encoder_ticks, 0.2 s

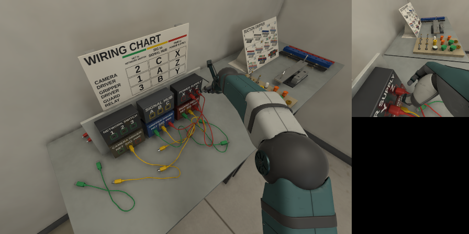R joints -55 46 63 33 79, 473 647 180, -25 66 -70, 92 -5 -38, 16, tips 15 25 125, 16 68 126, 6 43 73. Torso joints 598. Base. Head 53 49. Camera -12 236 698, 40 52 -75, 79 -61 0
1425,2570,2766,2428,2943,16,15,25,125,16,68,126,6,43,73,598,0,0,2048,2647,2602

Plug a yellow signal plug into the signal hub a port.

1447,2517,2801,2454,2899,16,15,25,125,16,69,126,6,43,74,598,0,0,2048,2646,2601
